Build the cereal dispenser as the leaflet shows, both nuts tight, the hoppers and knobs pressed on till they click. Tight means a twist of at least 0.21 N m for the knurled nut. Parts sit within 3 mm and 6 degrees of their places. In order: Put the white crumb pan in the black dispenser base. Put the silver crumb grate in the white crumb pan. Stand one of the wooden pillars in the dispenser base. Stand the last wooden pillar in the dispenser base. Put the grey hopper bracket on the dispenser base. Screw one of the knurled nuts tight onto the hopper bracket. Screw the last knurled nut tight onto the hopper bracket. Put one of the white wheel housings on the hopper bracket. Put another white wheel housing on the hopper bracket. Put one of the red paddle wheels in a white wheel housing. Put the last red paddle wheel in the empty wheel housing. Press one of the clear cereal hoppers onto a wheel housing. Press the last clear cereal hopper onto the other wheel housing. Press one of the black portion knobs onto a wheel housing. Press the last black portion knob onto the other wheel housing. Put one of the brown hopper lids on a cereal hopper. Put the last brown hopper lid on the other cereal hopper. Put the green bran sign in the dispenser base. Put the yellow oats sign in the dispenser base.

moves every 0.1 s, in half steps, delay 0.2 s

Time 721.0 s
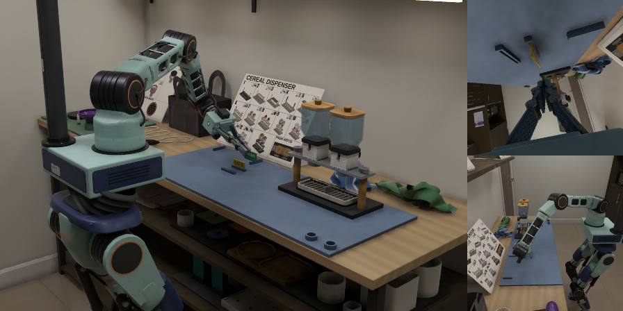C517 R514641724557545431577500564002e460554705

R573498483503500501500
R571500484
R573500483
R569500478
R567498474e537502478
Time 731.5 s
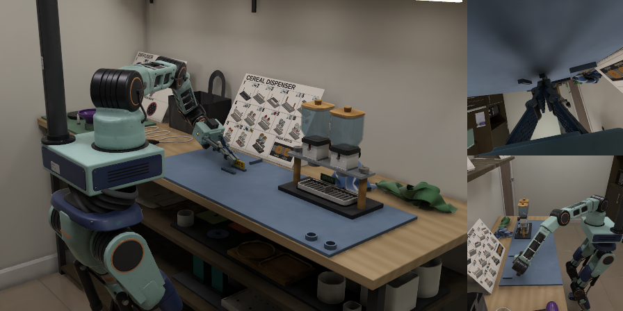C517 R503653735558544431577500564002e452575710

R501474497
R499472498
R499472498
R500472500
R500478500498502501500
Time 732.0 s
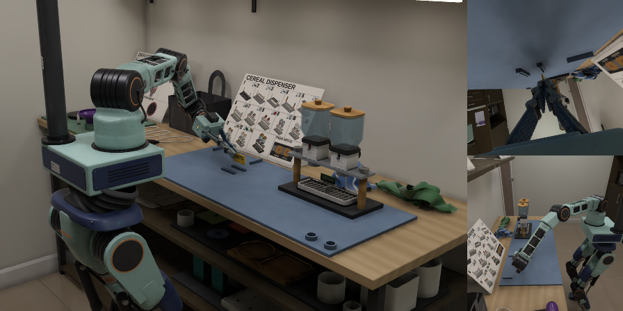C517 R503647735558544431577500564002e453568710

R500488500
hold
R500500500
hold
R500498500502500499500
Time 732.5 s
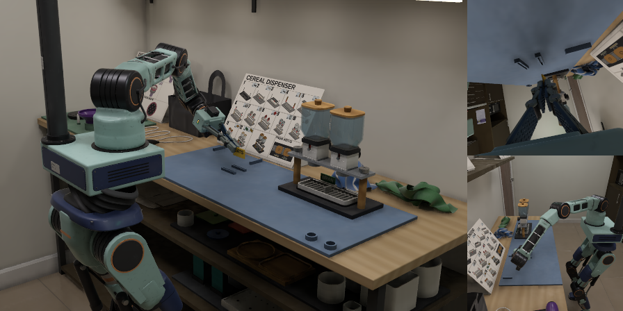C517 R503642735557544431577501564002e453565710

R500496496505504502500
R502492488509508505500
R501488480515512509500
R498484475518516512500
R497484471521520513500
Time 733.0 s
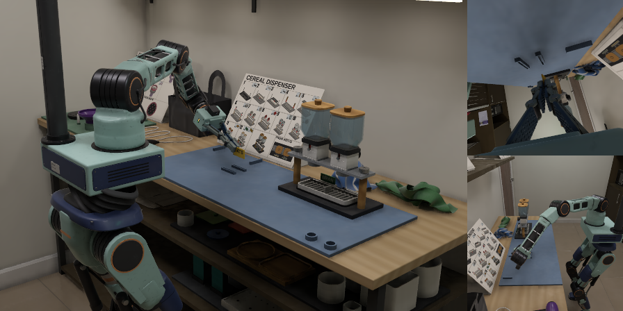C517 R503641734555547431579500562002e455561709

R499484470520520511500
R499482472520520511500
R499482472520520511500
R499484472519520509500
R500486470518520508500
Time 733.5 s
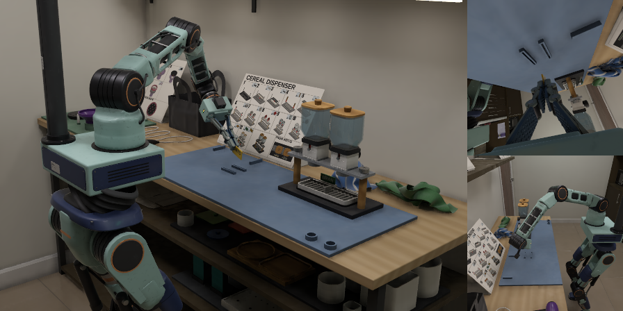C517 R503637726538564433588498548002e464543701

R500488470519522505500
R502490469519526503500
R502494469517528499500
R502498469518528497500e519466457
R503498466517528495500
